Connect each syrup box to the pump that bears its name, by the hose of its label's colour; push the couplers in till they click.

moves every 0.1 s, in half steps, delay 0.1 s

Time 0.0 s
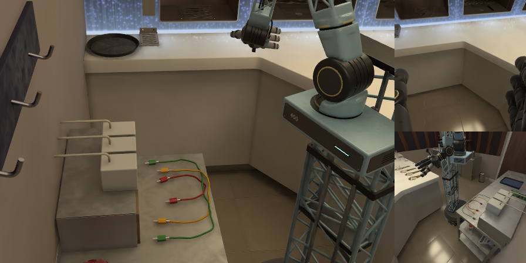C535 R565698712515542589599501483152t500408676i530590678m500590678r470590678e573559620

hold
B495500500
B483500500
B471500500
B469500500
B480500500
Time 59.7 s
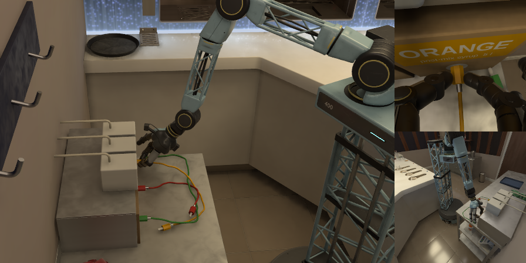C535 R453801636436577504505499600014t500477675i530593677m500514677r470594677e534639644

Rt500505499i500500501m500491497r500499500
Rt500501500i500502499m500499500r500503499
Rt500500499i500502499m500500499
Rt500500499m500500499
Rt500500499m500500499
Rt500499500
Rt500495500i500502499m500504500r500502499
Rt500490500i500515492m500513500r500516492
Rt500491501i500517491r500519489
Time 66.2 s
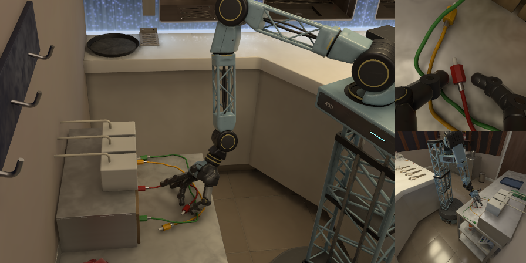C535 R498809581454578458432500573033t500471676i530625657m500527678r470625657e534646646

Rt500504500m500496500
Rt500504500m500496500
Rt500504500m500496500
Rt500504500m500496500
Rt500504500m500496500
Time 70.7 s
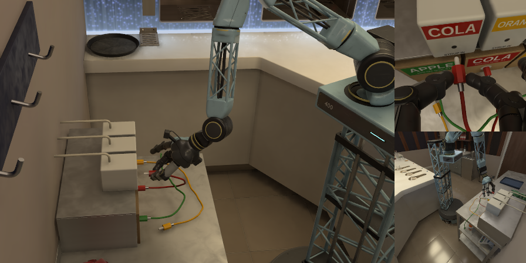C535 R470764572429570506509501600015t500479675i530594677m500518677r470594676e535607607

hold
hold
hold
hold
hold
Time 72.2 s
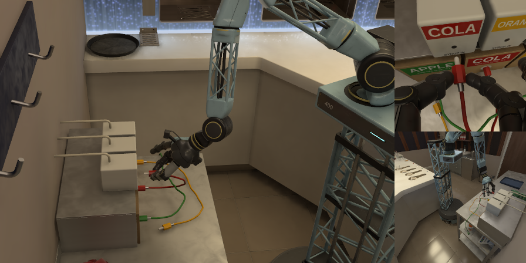C535 R470764572429570506509501600015t500479675i530594677m500518677r470594676e535607607

hold
hold
hold
hold
hold
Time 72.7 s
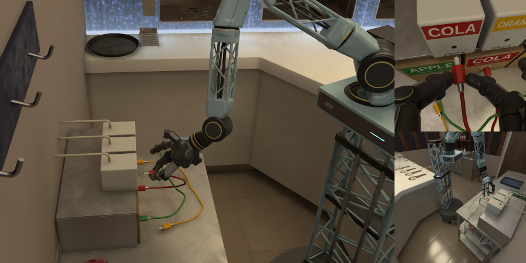C535 R470764572429570506509501600015t500479675i530594677m500518677r470594676e535607607

hold
hold
hold
hold
hold
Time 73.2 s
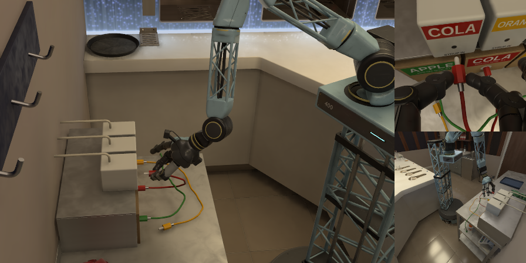C535 R470764572429570506509501600015t500479675i530594677m500518677r470594676e535607607

hold
hold
hold
hold
hold
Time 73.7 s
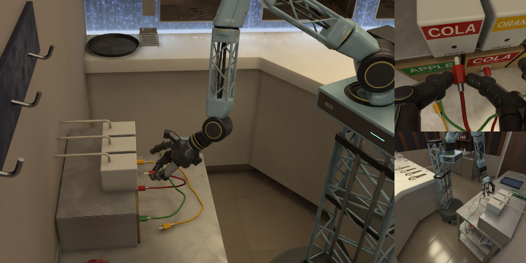C535 R470764572429570506509501600015t500479675i530594677m500518677r470594676e535607607

hold
hold
hold
hold
hold
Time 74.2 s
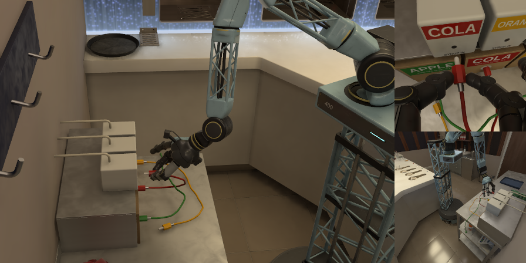C535 R470764572429570506509501600015t500479675i530594677m500518677r470594676e535607607

R493500498500500497500
R485500498500498494500
R479498498500496494500t500512495m500484494r500501500
R480498499502498496500t500510496m500486495
R486498499
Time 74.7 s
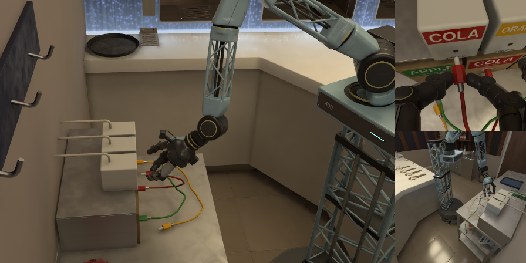C535 R467764572431572505507501600015t500479675i530594677m500518677r470595676e535607606

R486498497501500499500
R487498498
R487500498
R487500498
R486500497
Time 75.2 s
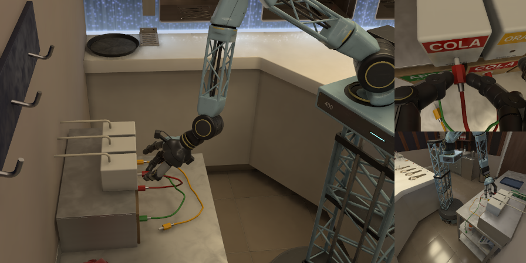C535 R464764572432573505507500600015t500479675i530594677m500518677r470595676e535606604

R485498498
R482498498t500512495i500501499m500482493
R480500499t500514494m500478490
R483500499t500516493m500474488
R480500499t500518492m500471486
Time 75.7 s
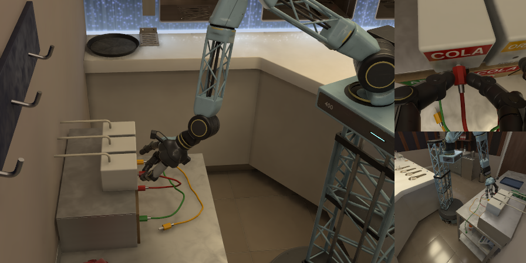C535 R461764571432573505507500600014t500481674i530594676m500518677r470595676e535607603

R477500499t500520491m500467483
R480500499t500521491m500466482
Rm500465482
hold
hold
R490498501
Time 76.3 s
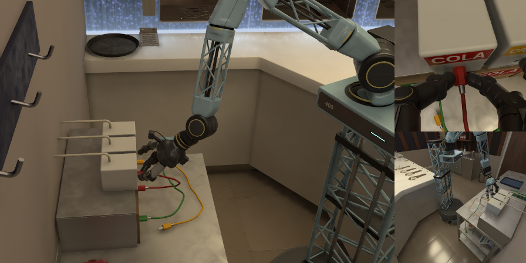C535 R460764571432573505507500600013t500481673i530595676m500518677r470595676e535607603

R496500501
R499500501
R501500501
R501500501500500500500
R501500501
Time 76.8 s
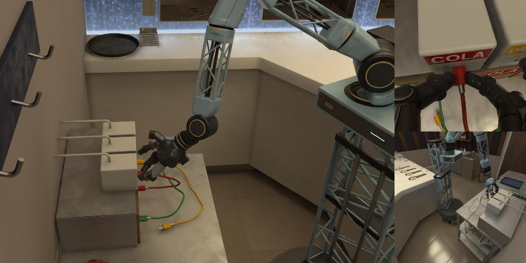C535 R460764571432573505507500600014t500481674i530595676m500518677r470595676e535607603

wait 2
Rt500511496m500482492
Rt500500499m500499500
Rt500499500m500501500
hold
Rt500500499
Rt500499500i500502499m500501500r500502499
Rt500495500i500504498m500505500r500504498
Rt500491501i500516492m500509500r500516491
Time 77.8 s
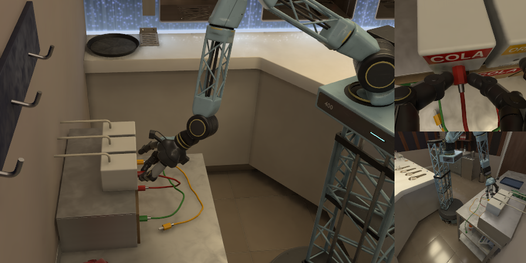C535 R460764571432573505507500600019t500478674i530595676m500520678r470595676e535607603

Rt500490501i500520489m500507500r500519489
Rt500495501i500516490r500519488
Rt500498501i500514490r500514490
Ri500510492r500509493
Rt500499501r500505495
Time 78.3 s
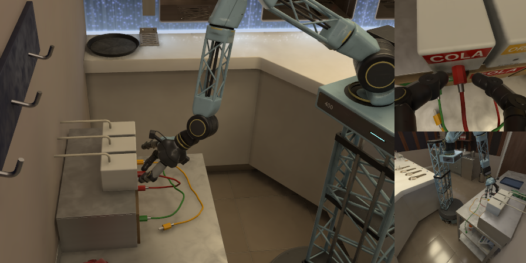C535 R460764571432573505507500600035t500470675i530618663m500528678r470619662e535607603

Rt500498501i500502498
Ri500504497r500502498
Rt500498501r500505496
Ri500502498
R501498499t500495501m500502500r500503497
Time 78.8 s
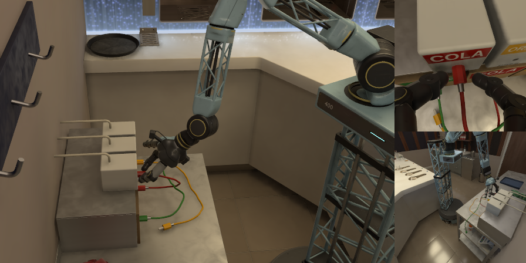C535 R460764571432573505507500600035t500470676i530624658m500528678r470622660e535607603

R510488499t500494501m500503500
R521474497t500494501
R536456494t500498500
R550448487t500500499
R559452467500498500500t500501499
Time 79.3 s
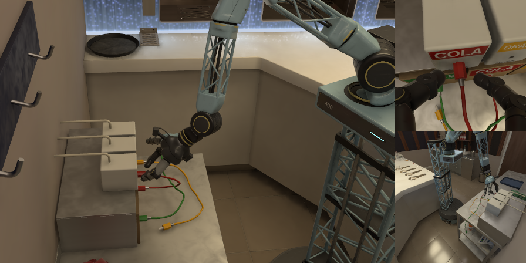C535 R464759570432573505507500600043t500465677i530625657m500531678r470625657e538602603

R566466445500496497500
R561490422500492497500t500501500
R552510409500490497500
R546526403502490496500
R542532404502490496500
